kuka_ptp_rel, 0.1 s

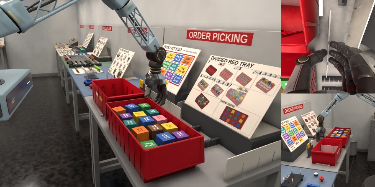R joints -26 55 -4 83 4 41 12, 777 310 90, 3 0 -100, 99 16 3, 5, tips 0 -15 176, 30 13 178, 0 13 178, -30 13 178. Torso joints 628. Base. Camera 380 -726 508, 27 91 -31, 96 -28 2

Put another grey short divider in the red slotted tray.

GRIP(0.0)
SET_thumb({thumb_x 0.0, thumb_y 1.1, thumb_z 0.0})
SET_index({index_x 0.0, index_y -1.4, index_z 0.0})
SET_middle({middle_x 0.0, middle_y -1.4, middle_z 0.0})
SET_ring({ring_x 0.0, ring_y -1.4, ring_z 0.0})
